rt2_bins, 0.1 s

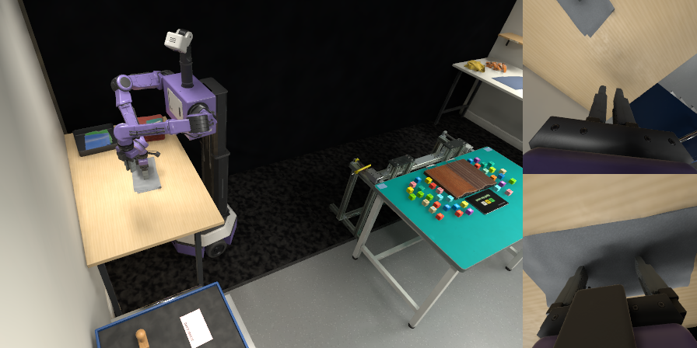R 360 15 814, 0 0 -100, -22 -98 0, 88. L 487 282 1096, 0 0 -100, -47 88 0, 16. Base. Camera 761 1651 2219, -47 -60 -65, -83 56 8

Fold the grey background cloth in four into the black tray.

0 128 128 128 129 128 128 24 128 128 128 128 128 128 211 128 128 128
